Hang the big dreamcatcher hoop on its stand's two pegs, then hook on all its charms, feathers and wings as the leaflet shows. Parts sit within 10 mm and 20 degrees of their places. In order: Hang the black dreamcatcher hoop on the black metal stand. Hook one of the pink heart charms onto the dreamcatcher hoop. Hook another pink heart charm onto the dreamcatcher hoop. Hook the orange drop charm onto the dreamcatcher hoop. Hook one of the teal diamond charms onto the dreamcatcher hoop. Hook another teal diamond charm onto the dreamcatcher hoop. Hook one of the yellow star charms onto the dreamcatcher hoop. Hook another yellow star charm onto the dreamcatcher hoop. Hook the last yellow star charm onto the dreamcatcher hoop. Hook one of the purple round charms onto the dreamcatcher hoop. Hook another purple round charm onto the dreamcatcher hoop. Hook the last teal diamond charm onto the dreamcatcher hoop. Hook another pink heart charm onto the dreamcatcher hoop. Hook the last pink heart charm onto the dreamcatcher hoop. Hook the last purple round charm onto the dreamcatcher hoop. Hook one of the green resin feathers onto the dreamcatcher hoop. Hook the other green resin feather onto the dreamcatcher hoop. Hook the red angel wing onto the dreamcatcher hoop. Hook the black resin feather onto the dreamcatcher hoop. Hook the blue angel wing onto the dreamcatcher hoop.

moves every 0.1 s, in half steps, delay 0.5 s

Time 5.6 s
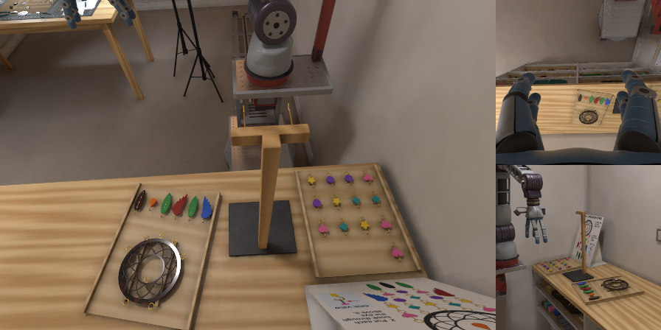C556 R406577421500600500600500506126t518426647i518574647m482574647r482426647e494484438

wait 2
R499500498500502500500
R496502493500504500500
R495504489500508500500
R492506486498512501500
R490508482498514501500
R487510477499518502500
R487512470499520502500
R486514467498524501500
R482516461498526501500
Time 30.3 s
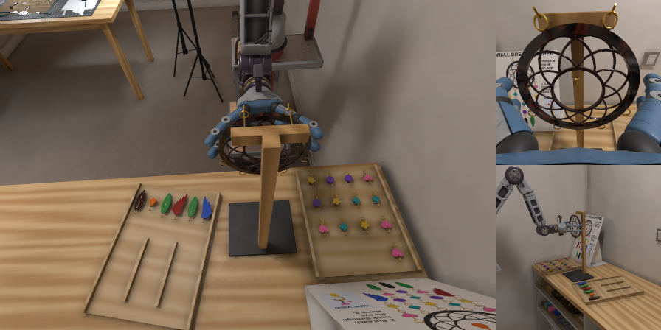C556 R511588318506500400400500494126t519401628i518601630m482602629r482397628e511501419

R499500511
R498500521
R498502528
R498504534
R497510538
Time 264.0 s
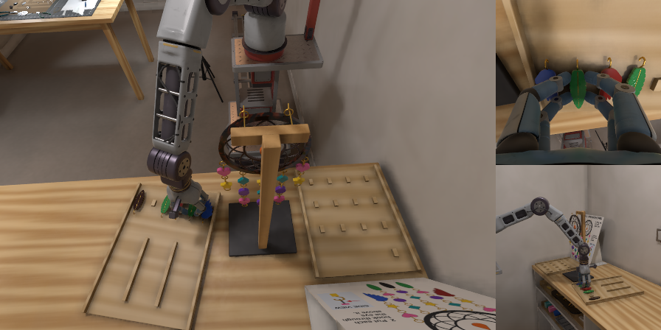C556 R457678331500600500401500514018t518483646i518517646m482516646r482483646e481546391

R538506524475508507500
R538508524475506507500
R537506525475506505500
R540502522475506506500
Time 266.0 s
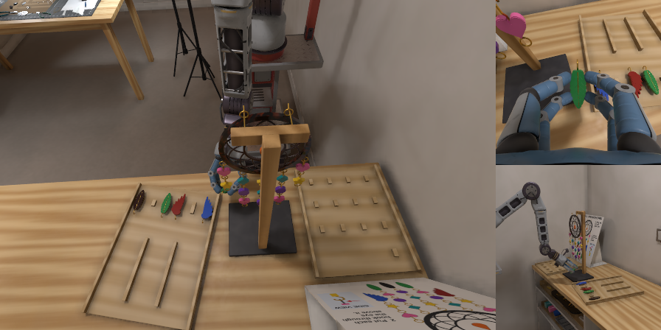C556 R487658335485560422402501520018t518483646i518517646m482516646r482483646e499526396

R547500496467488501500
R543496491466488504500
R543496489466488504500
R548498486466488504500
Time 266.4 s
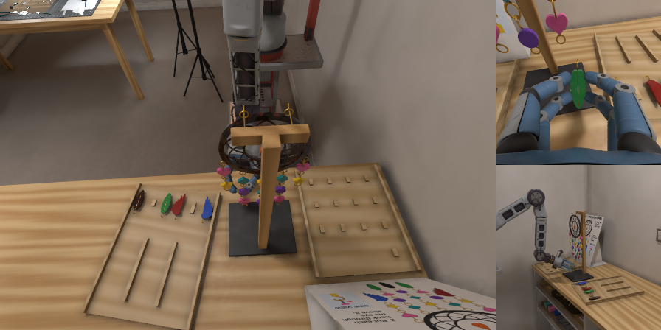C556 R499659336491543410401503511018t518483646i518517646m482516646r482483646e504537388

R555506475470488503500
R556510464473490502500
R546506465480492502500
R530502474486494502500
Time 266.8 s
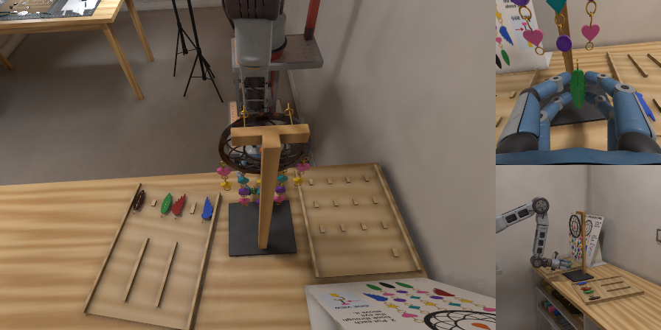C556 R508657334498521402400502503018t518483646i518517646m482516646r482483646e508551382

R514500483
R505500490
R501500496
hold
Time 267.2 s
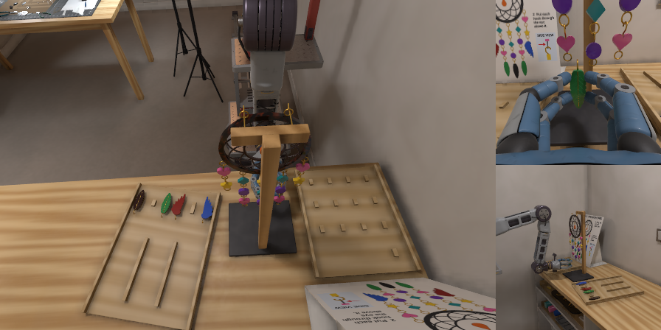C556 R520658328505502400400501495018t518483646i518517646m482516646r482483646e516563378

hold
hold
R501500498
R500500494
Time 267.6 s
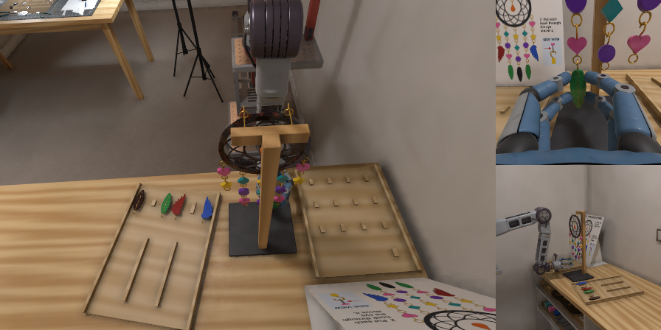C556 R521658326506500400400500494018t518483646i518517646m482516646r482483646e517564377

R501498489
R500498487
R502500487
R500500487
R501502489
R499500490
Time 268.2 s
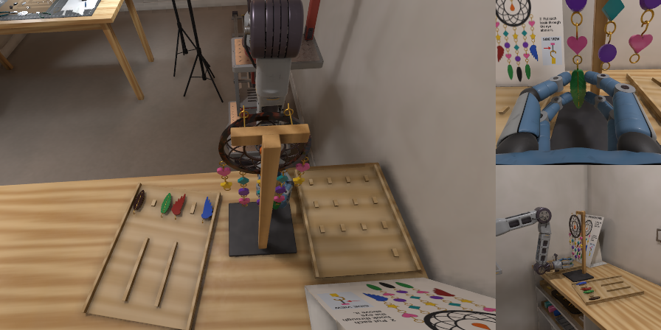C556 R521658325506500400400500494018t518483646i518517646m482516646r482483646e517564377

R500502492
R500500492
R501502496
R499502498
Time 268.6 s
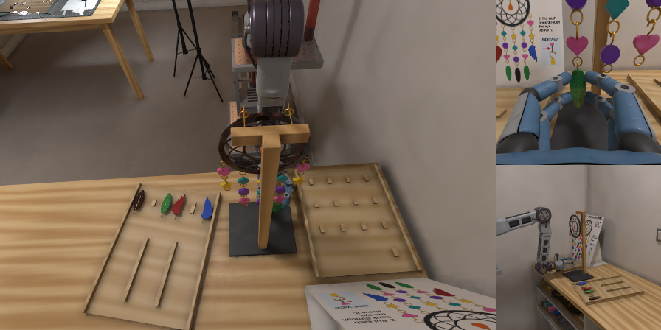C556 R522658322506500400400500494018t518483646i518517646m482516646r482483646e517564377

R501504502
R501504502
R501506502
R501506502
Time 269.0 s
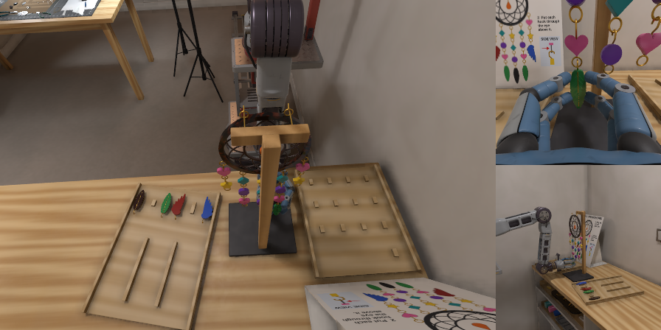C556 R522658320506500400400500494018t518483646i518517646m482516646r482483646e518564377

hold
hold
hold
R500502500
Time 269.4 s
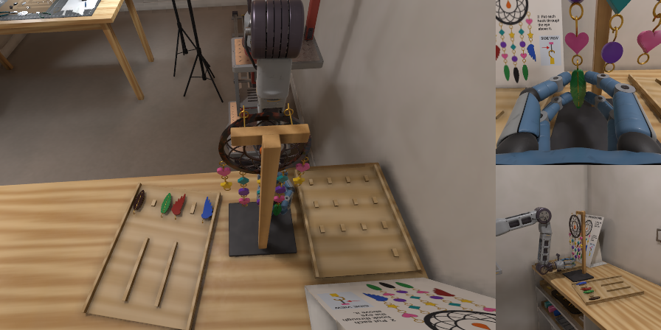C556 R522659321506500400400500494018t518483646i518517646m482516646r482483646e518565377

R499504498t500503499i500494498m500495499r500505499
Rt500501500i500498500m500498500r500502500
Rt500499500i500501500m500501500r500499500
hold
Rt500499500i500501500
Rt500499500i500501500m500501500r500499500
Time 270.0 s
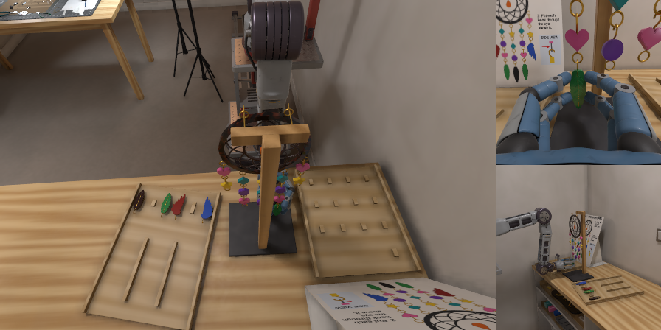C556 R522660321506500400400500494018t518483646i518517646m482516646r482483646e518566377

Rt500497500i500503500m500503500r500497500
Rr500497500
Ri500503500m500503500
Rt500499500i500503500m500503500r500498500
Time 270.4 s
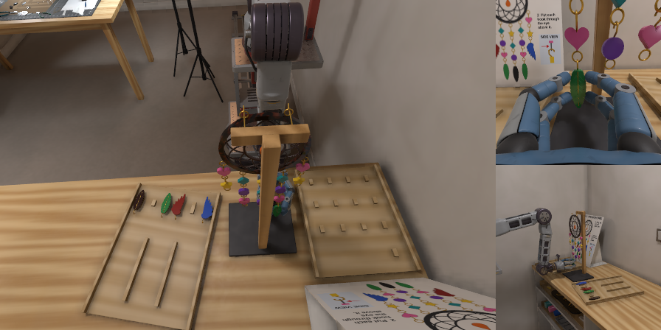C556 R522660321506500400400500494020t518481646i518518646m482518647r482482646e518566377

R501500502
R501500504t500499500
R500500508
R500500513
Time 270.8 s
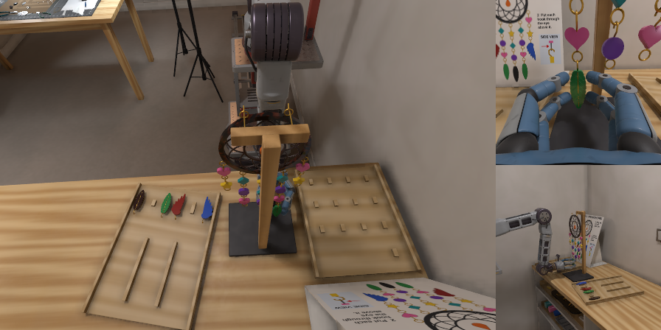C556 R522660321506500400400500494026t518478646i518521647m482521647r482479646e518566377

R499498519
R501498523
R500498527
R498500530
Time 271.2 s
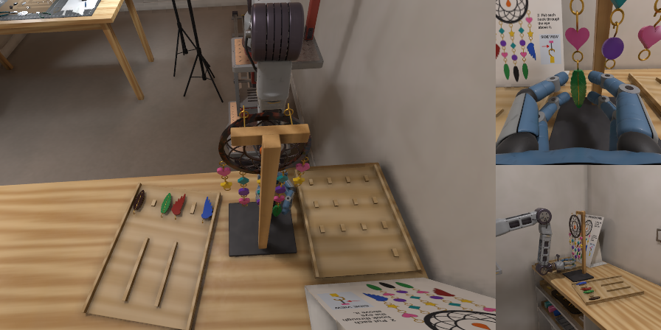C556 R522660321506500400400500494029t518478646i518523647m482523647r482478646e518566377

R498500528
R499502519
hold
hold
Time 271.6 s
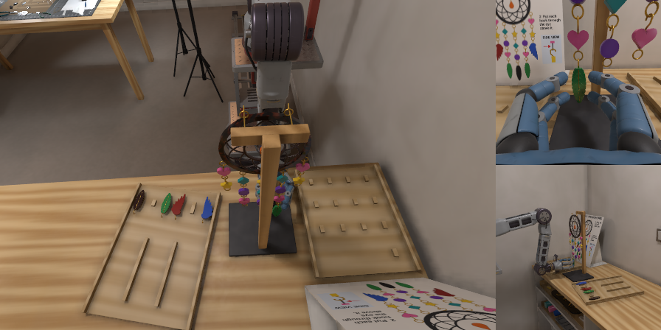C556 R522660326506500400400500494029t518477646i518523647m482523647r482478646e518566377

hold
R490500501506502498500
R476500503512506498500t500501500i500499500m500499500r500501500
R459498508520508498500t500502500i500496499m500496499r500504499
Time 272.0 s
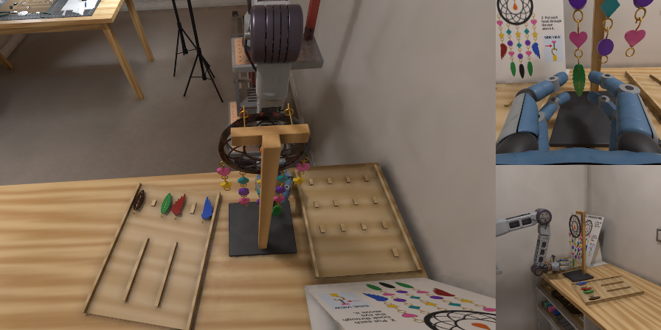C556 R522660330506500400400500494029t518477646i518523647m482523647r482478646e517567377

R447498512526510496500t500504499i500493498m500493498r500507498
R433498507530514495500t500499500i500499500m500499500r500499500
R430498498530514497500t500502499i500496499m500496499r500503499
R425492487531516499500t500499501i500503501m500503501r500497501
R423486481531516499500
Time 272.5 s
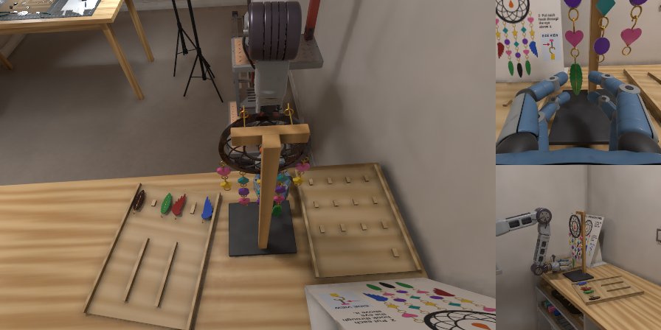C556 R518660331504505400400501496029t518478646i518523647m482522647r482478646e515562378

R423482481529516500500
R425482487529516498500r500499501
R430486496529514498500
R434490503530514497500
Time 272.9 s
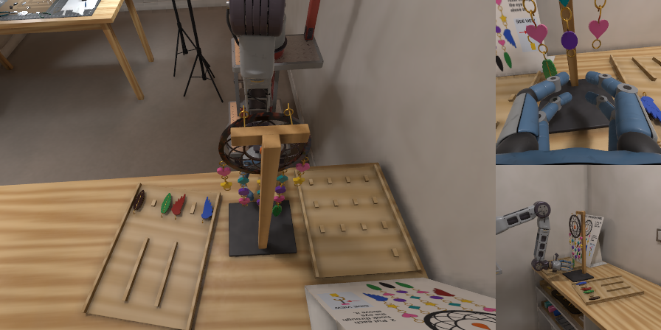C556 R505660331495526403400503506023t518480646i518518646m482518646r482481645e505548383

R441498511532514495500
R447506520533514492500
R453520531535512492500
R458528535535508492500
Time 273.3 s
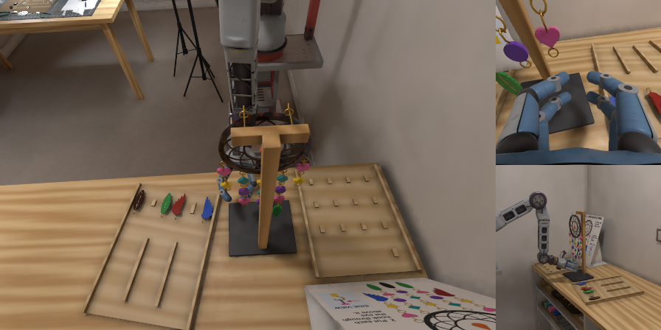C556 R489658328485545412402502517026t518479647i518521646m482521646r482479646e498534391

R463536536535506492500
R466536533535504492500
R464536527536504494500
R460532520536502494500
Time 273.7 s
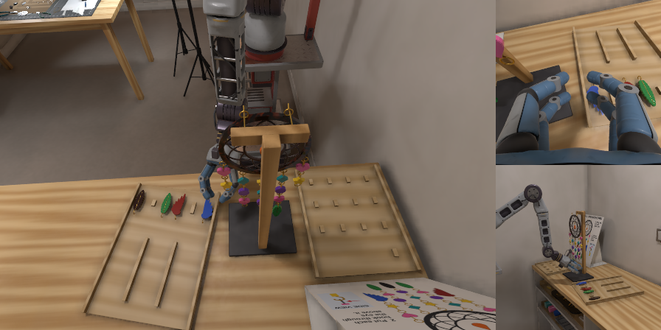C556 R476659332480564426404501527026t518479647i518521646m482521646r482479647e494526398

R457524511534498494500
R454516505534496494500
R452510500532496495500
R453506497529494493500
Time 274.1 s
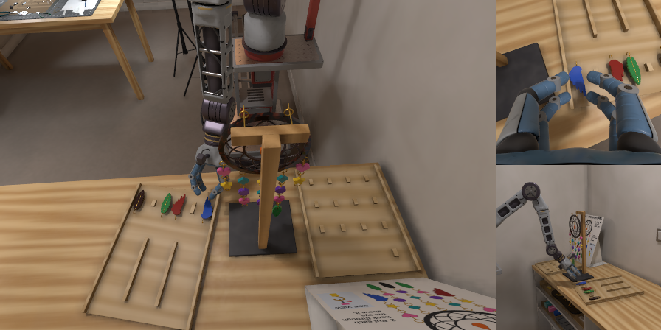C556 R469666339482581444405499530026t518479647i518521646m482521646r482479647e489525400

R451498496529492491500
R446492495527492492500
R446488493527492492500
R444486487524492491500
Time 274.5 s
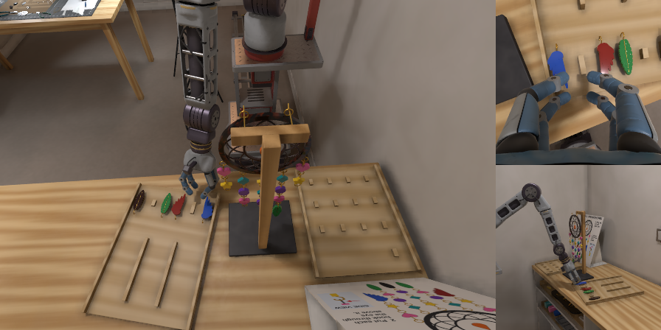C556 R460671342486593465404496529026t518479647i518521646m482521646r482479647e483528400

R438484481522490489500
R436488473518490490500
R442508465513492494500
R454530459506494498500
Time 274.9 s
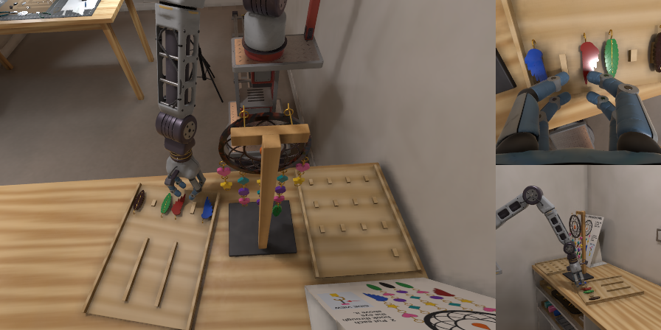C556 R450671342492598483403496523026t518479647i518521646m482521646r482479647e477532400

R476542469
R494538485
R501522496500500500500
hold
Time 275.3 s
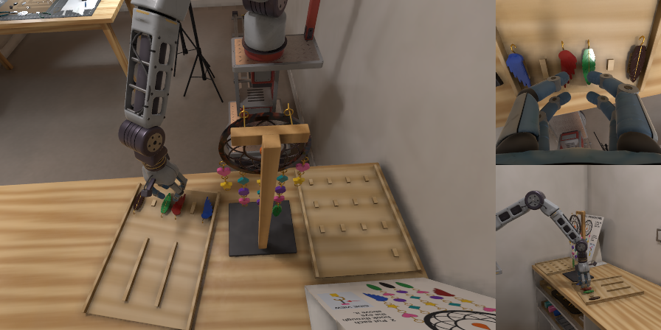C556 R437668338500600498401500516026t518479647i518521646m482521646r482479647e470542398

hold
hold
R500504500498500492500
R500506500497500484500
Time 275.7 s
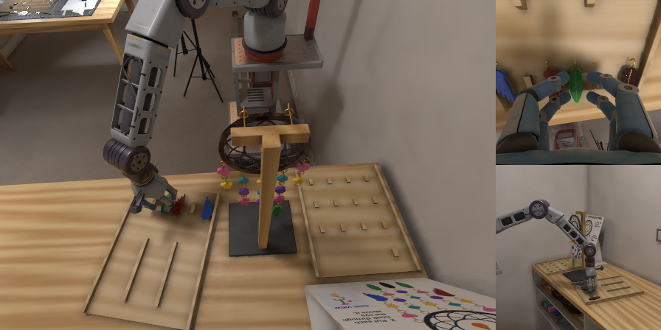C556 R433676333500600500401500514026t518479647i518521646m482521646r482479647e468551394

R500508500498500480500
R502508499497500482500
R502510501499500490500
R500508500
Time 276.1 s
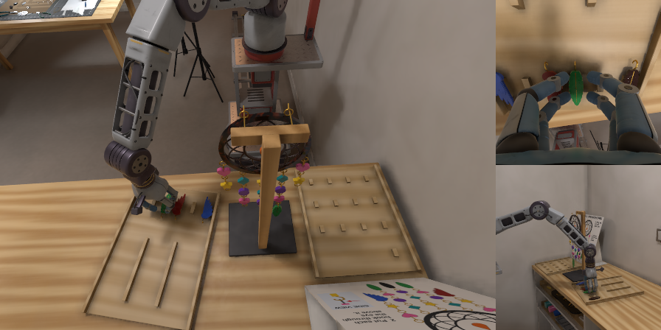C556 R433676332502600499401502514026t518479647i518521646m482521646r482479647e467551395

hold
hold
hold
hold
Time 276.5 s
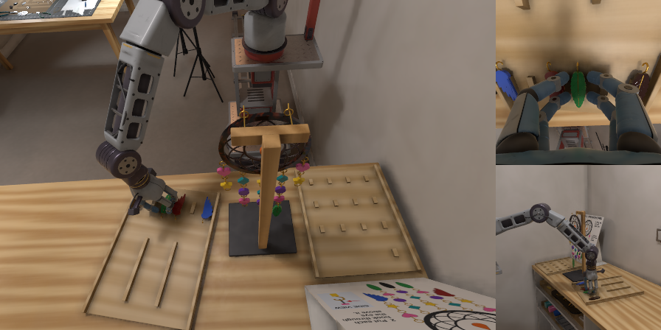C556 R434678333513599498402514514026t518479647i518521646m482521646r482479647e464555395

R500502500
R500504500
R501506502
hold
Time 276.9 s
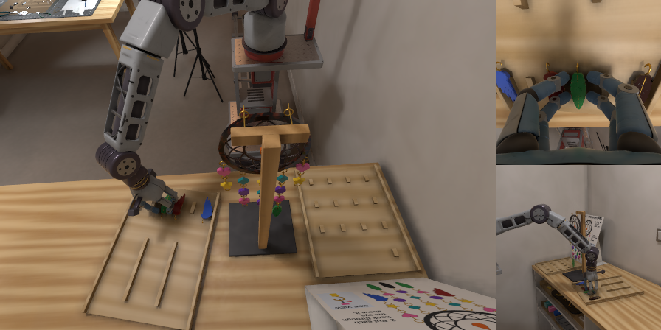C556 R434678332514599498402514514026t518479647i518521646m482521646r482479647e464556395

hold
hold
Rt500503500i500497500m500497500r500504500
Rt500505500i500496500m500496500r500505500
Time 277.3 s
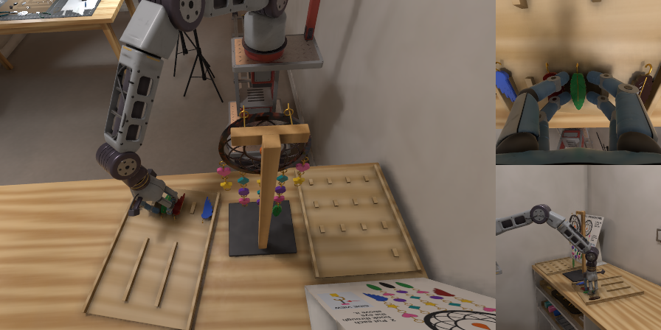C556 R434679332514599498402514514026t518479647i518521646m482521646r482479647e464556395

Rt500505500m500496500r500505500
Rt500504500i500496500m500501500r500501500
Rt500502499i500497499m500496499r500505498
Rt500504498i500493497m500491497r500510496
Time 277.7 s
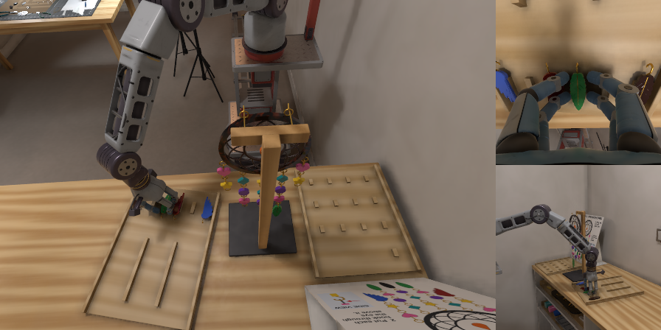C556 R434679333513599498402514514025t518480647i518521646m482521646r482480647e464556395

Rt500503498i500495498m500492497r500508497
Rt500502499i500497499m500494498r500505498
hold
hold
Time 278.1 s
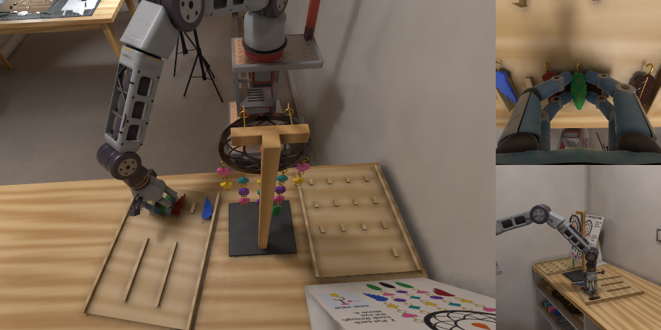C556 R434679333513599498402514514017t518484647i518517646m482520647r482482647e464556395

R500496500
R500492500
R500482500
R500472500
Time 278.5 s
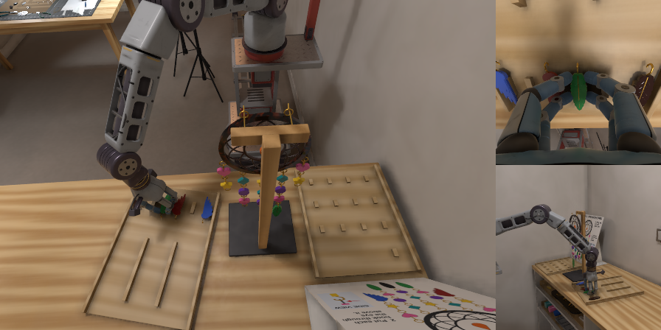C556 R434679333514599498402514514016t518484646i518516646m482518646r482483646e464556395

R505452503497504503500
R511440507494508508500
R520454511489512514500
R528484510486516517500
